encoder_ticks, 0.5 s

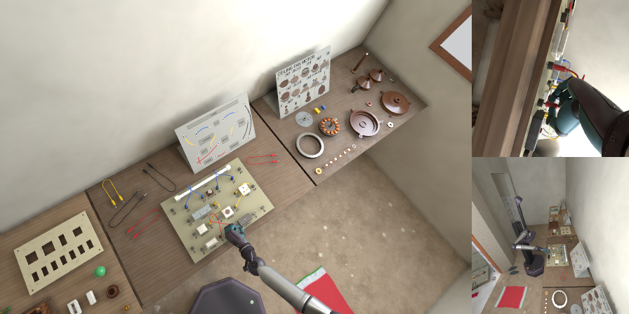R joints 94 97 55 118 -35 -19 -142, 509 -156 44, 78 -40 -48, 48 88 3, 0, tips 13 36 105, 19 55 108, 7 45 63, -10 43 56, -22 42 51. Torso joints 736. Base. Camera 355 14 1323, 35 -20 -91, -31 -95 9
3114,3153,2674,3396,1646,1832,437,0,13,36,105,19,55,108,7,45,63,-10,43,56,-22,42,51,736,0,0,2048

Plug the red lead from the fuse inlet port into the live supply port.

3115,3162,2667,3388,1637,1835,434,0,20,54,95,23,38,96,7,45,63,-10,43,56,-22,42,51,735,0,0,2048
